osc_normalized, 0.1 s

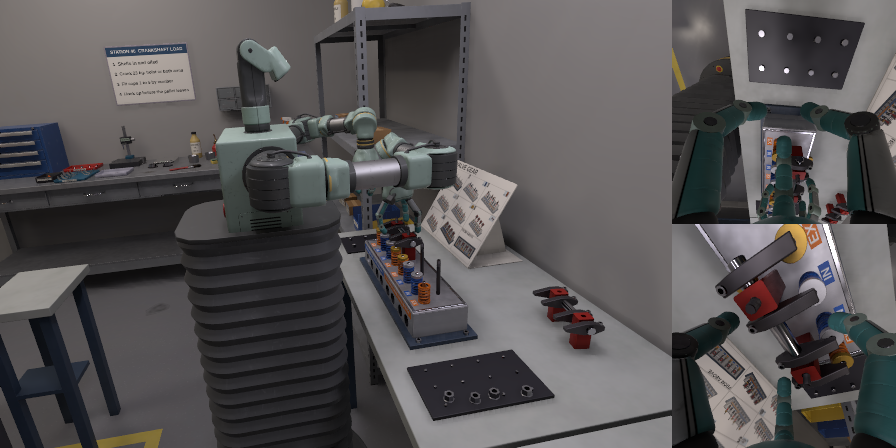R 423 112 171, 13 0 -99, -50 87 -6, 100, tips 0 -58 147, 50 29 147, -50 30 146. L 377 359 224, 0 0 -100, 82 57 0, 41, tips 0 28 146, 25 -14 146, -25 -14 147. Base. Camera 34 -1056 625, 15 93 -34, 98 -18 -6

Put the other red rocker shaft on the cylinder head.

[0.068, -0.091, 0.051, 0.004, -0.006, -0.013, -0.41, 0.000, 0.000, 0.000, 0.000, 0.000, 0.000, 0.000, 0.000, 0.000, 0.000, 0.000, 0.000, 0.000, 0.000, 0.000, 0.43, 0.000, 0.000, 0.000, 0.000, 0.000, 0.000, 0.000, 0.000, 0.000, 0.000, 0.000, 0.000]
